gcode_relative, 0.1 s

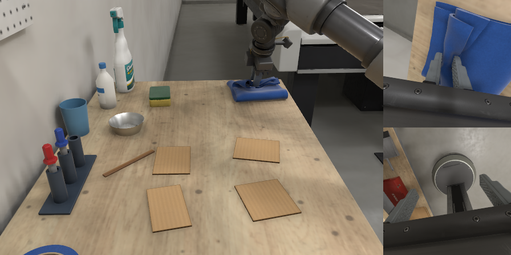R 379 0 183, 0 0 -100, 0 -100 0, 110. L 645 498 37, 40 5 -91, -91 -12 -40, 20. Camera -437 686 445, 88 2 -47, 1 -100 -2

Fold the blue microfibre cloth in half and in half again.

T2 G91 G1 X0.0 Y0.0 Z0.0 A0.0 B0.0 C0.0 S35.6
